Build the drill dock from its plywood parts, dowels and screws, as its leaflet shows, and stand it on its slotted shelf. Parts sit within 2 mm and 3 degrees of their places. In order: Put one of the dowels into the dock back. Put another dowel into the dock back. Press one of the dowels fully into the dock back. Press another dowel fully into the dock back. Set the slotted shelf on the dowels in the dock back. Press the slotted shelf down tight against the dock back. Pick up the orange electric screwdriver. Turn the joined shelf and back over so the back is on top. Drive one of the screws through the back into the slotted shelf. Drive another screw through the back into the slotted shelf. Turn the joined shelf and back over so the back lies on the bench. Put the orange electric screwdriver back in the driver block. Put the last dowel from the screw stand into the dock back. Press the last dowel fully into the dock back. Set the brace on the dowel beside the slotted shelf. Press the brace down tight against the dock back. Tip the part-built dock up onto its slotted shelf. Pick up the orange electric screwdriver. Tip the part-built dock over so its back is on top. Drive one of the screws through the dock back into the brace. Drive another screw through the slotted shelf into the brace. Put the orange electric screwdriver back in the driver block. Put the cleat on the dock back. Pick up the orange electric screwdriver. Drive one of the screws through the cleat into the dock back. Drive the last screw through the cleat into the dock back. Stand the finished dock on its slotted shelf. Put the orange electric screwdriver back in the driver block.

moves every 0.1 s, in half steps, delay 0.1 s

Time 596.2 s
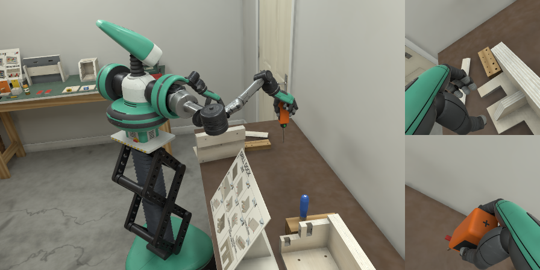C528 R579659594499599512600500502036t515521624i524572625m506573625r490543556l478542551e499627525 L499680653497600491402496482047t515484625i521422625m504422625r487421622l472420609e415658708

L439476580505482498500
L439476580505482498500
L439474580505482498500
L441474581503482499500
L441476581503482499500
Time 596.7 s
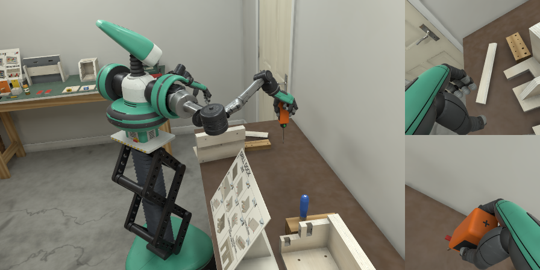C528 R579659594499599512600500501036t515521624i524572625m506573625r490543556l478542551e499627525 L483673675502600496406500465047t515484625i521422625m504422625r487421622l472420609e396657719

L439476580505484498500
L439474580505484498500
L441474581505482498500e419476518
L442476579505482498500
L448476571503484497500
